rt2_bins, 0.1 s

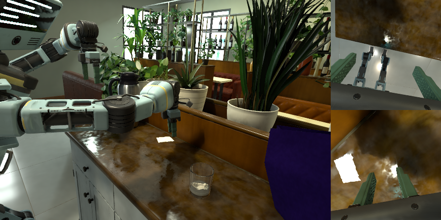R 673 -336 100, 10 -4 -99, -43 -90 -1, 40. L 430 -38 324, 0 0 -100, 0 -100 0, 110. Camera 70 -921 476, 65 69 -31, 74 -68 4

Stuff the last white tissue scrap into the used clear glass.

0 135 145 122 127 125 130 163 128 128 128 128 128 128 0
